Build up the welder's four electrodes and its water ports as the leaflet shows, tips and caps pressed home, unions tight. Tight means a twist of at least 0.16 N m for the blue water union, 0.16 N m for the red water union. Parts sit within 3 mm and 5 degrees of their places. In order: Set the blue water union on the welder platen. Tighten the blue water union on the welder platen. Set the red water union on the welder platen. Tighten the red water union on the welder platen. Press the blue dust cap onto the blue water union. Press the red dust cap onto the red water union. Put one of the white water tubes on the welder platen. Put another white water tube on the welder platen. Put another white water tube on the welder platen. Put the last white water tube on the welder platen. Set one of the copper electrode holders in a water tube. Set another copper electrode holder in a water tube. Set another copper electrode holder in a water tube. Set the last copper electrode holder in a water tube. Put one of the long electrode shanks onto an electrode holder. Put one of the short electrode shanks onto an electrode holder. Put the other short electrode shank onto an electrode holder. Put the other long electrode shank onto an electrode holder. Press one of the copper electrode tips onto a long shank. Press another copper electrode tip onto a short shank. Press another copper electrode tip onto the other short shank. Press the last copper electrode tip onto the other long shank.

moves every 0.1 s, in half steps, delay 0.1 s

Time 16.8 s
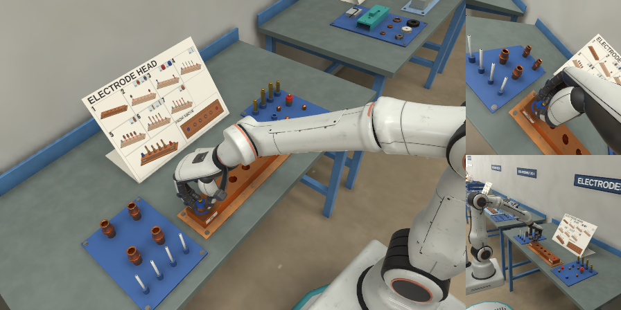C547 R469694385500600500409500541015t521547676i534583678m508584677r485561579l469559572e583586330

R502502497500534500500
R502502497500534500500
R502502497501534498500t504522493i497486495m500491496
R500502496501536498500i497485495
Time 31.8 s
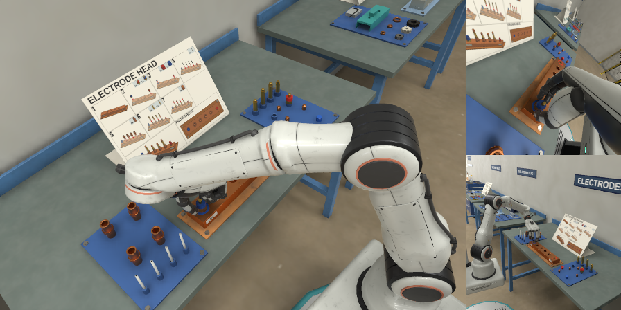C547 R469694385500600499547501588028t521542676i534591678m509591678r486557589l470556583e552593335

R505496496503400502500r500500503l500500501
R504496498501408503500r500500503
R504496500501418503500
R504496500501424503500
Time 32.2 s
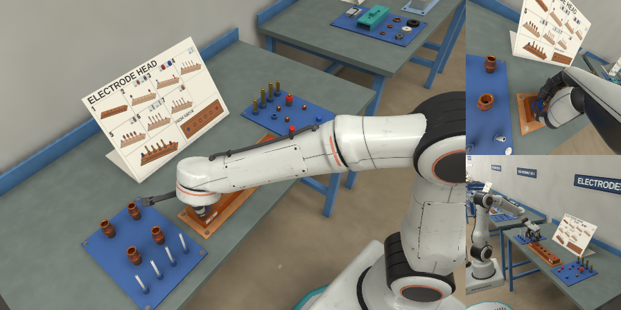C547 R469694384501600500474501597028t521542676i534591678m509592678r486557593l470556585e573587331

R504498500501436503500
R503496502500454504500
R503496502500464504500
R503496502501466503500
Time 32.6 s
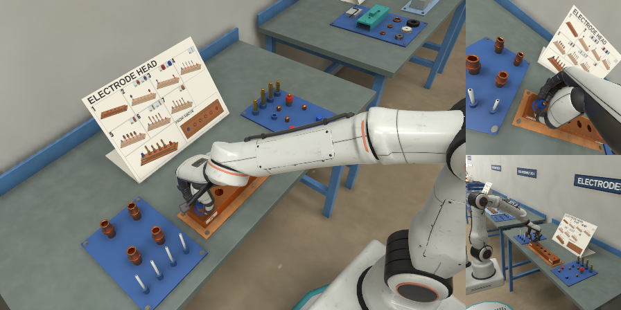C547 R469695384501600500432501574028t521542676i534591678m509592678r486557594l470556585e582586330

R503498502499466502500
R503500502499468502500
R503498502499468502500
R503498502499468502500
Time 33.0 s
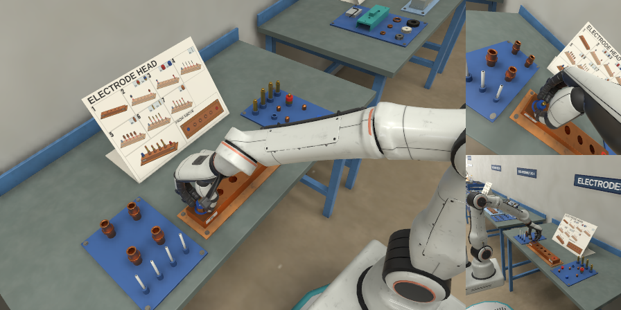C547 R469694384501600500416501554028t521542676i534591678m509592678r486557594l470556585e584586329

R502498504499468502500
R502500501499468502500
R502500501499468502500
R502498501499468502500
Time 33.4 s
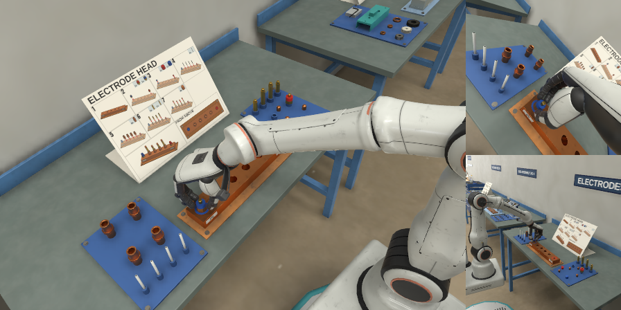C547 R469694385501600501405500532028t521542676i534591678m509592678r486557594l470556585e583586330

R501498503499468502500
R501498503500460500500
R502500501498450499500
R502498501497446501500
